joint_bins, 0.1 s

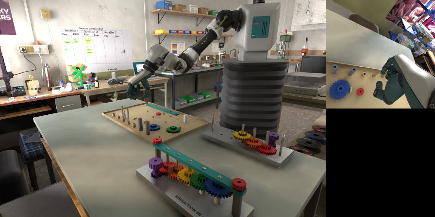R joints 15 43 84 10 -82 61, 451 -592 940, 0 1 -100, 41 -91 -1, 10, tips 17 29 107, 18 64 108, 6 44 74, -10 40 66, -21 39 59. Torso joints 405. Base. Camera 1265 -348 1160, -94 -16 -30, -15 99 -3

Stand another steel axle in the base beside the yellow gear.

126 135 122 134 134 131 25 128 128 128 128 128 128 128 128 128 128 128 128 128 128 128 128 128 128 128
